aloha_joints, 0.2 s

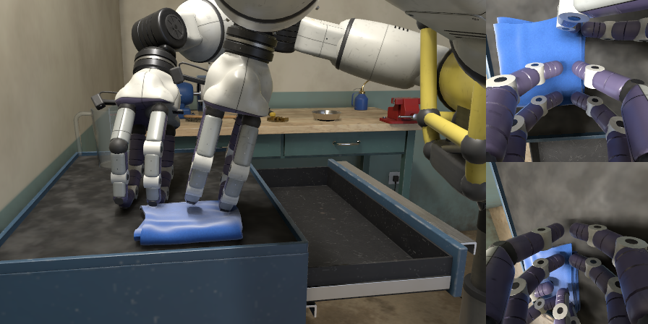R joints 105 6 -101 76 123 -56 143, 709 228 993, -4 54 -84, 14 -83 -54, 8, tips 29 -16 234, 29 17 235, -29 16 234, -29 -17 234. L joints 115 41 -98 125 -85 88 6, 579 227 1005, 25 7 -97, 24 -97 -1, 13, tips 30 20 234, 29 -19 234, -29 -19 235, -29 20 235. Torso joints 565. Camera 404 945 1242, 16 -96 -24, -99 -16 0
[2.000, 0.724, -1.713, 2.186, -1.490, 1.541, 0.106, 0.07, 0.030, 0.020, 0.234, 0.029, -0.019, 0.234, -0.029, -0.019, 0.235, -0.029, 0.020, 0.235, 1.829, 0.111, -1.755, 1.335, 2.151, -0.984, 2.501, 0.04, 0.029, -0.016, 0.234, 0.029, 0.017, 0.235, -0.029, 0.016, 0.234, -0.029, -0.017, 0.234, 0.565]

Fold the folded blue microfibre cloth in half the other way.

[2.000, 0.724, -1.711, 2.194, -1.486, 1.543, 0.113, 0.07, 0.030, 0.020, 0.234, 0.029, -0.020, 0.235, -0.029, -0.021, 0.236, -0.029, 0.022, 0.235, 1.829, 0.111, -1.758, 1.339, 2.145, -0.978, 2.503, 0.04, 0.029, -0.016, 0.234, 0.029, 0.017, 0.234, -0.029, 0.025, 0.237, -0.029, -0.017, 0.234, 0.565]
